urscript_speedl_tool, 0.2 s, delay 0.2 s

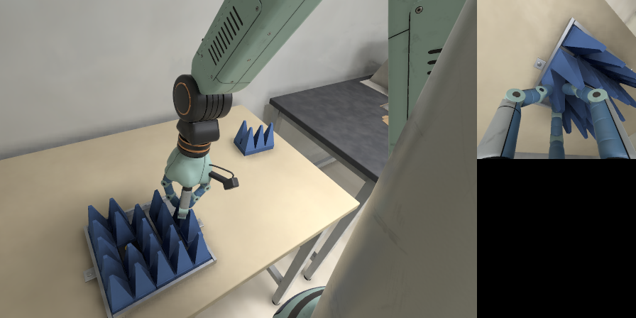R -64 448 344, -12 99 -11, -81 -16 -57, 17, tips 0 -15 145, 16 10 146, -13 8 146. Base. Camera 538, 8 65 75, 99 -13 0

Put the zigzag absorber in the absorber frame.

speedl(in_tool([0.003, -0.003, 0.030, 0.00, 0.00, 0.00]), a=5)
rq_move(251)
set_thumb([0.000, 0.000, 0.000])
set_index([0.000, 0.000, 0.000])
set_middle([0.000, 0.000, 0.000])
set_base([0.000, 0.000, 0.00])
